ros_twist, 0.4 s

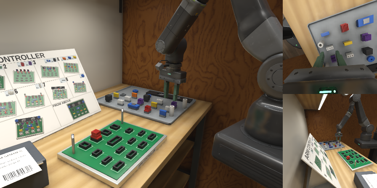R 474 -14 78, 0 0 -100, 99 13 0, 38. Base. Camera -105 638 375, 73 -61 -32, -63 -78 4

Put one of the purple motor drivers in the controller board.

twist: {linear: {x: 0.043, y: -0.124, z: -0.035}, angular: {x: 0.00, y: 0.00, z: 0.47}}
gripper: {position: 0.038}
cmd_vel: {linear: {x: 0.000, y: 0.000}, angular: {z: 0.000}}
